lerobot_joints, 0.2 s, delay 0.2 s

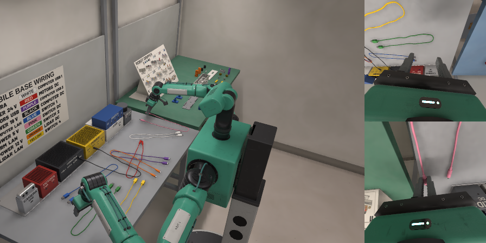R joints 85 66 -92 77 87 -66 8, 677 -553 35, 29 2 -96, -7 100 0, 10. L joints 102 95 -89 126 92 -78 12, 458 448 175, 38 -14 -91, 34 94 0, 60. Torso joints 555. Base. Camera -152 1166 1178, 27 -80 -53, -92 -37 9
{"right_j1.pos": 85.0, "right_j2.pos": 66.4, "right_j3.pos": -91.8, "right_j4.pos": 77.3, "right_j5.pos": 87.3, "right_j6.pos": -66.2, "right_j7.pos": 7.6, "right_grip.pos": 9, "left_j1.pos": 102.4, "left_j2.pos": 94.9, "left_j3.pos": -89.3, "left_j4.pos": 125.9, "left_j5.pos": 92.0, "left_j6.pos": -77.6, "left_j7.pos": 11.6, "left_grip.pos": 55, "t1.pos": 554.6, "forward.pos": 0.0, "left.pos": 0.0, "turn_left.pos": 0.0}

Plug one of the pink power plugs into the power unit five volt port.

{"right_j1.pos": 93.3, "right_j2.pos": 72.1, "right_j3.pos": -90.1, "right_j4.pos": 87.7, "right_j5.pos": 87.3, "right_j6.pos": -76.2, "right_j7.pos": 12.4, "right_grip.pos": 0, "left_j1.pos": 102.4, "left_j2.pos": 94.9, "left_j3.pos": -89.3, "left_j4.pos": 125.9, "left_j5.pos": 91.9, "left_j6.pos": -77.5, "left_j7.pos": 11.6, "left_grip.pos": 55, "t1.pos": 555.2, "forward.pos": 0.0, "left.pos": 0.0, "turn_left.pos": 0.0}
